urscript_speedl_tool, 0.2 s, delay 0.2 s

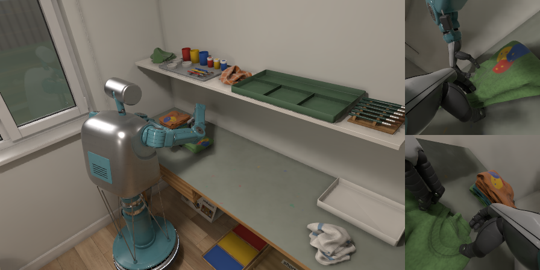R -154 1040 1737, 12 99 -9, -72 15 68, 49, tips 15 15 124, 21 79 125, 4 79 126. L -230 1041 1613, 10 97 24, -38 26 -89, 46, tips 15 -16 124, 21 -78 125, 4 -77 125. Base. Camera 1875, -5 52 85, 100 9 0

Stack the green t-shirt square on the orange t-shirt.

speedl(in_tool([0.000, 0.000, 0.000, 0.00, 0.00, 0.00]), a=5) # right
rq_move(123) # right
set_thumb([0.000, 0.000, 0.000]) # right
set_index([0.000, 0.000, 0.000]) # right
set_middle([0.000, 0.000, 0.000]) # right
speedl(in_tool([0.000, 0.000, 0.000, 0.00, 0.00, 0.00]), a=5) # left
rq_move(132) # left
set_thumb([0.000, 0.000, 0.000]) # left
set_index([0.000, 0.000, 0.000]) # left
set_middle([0.000, 0.000, 0.000]) # left
set_base([0.000, 0.000, 0.00])
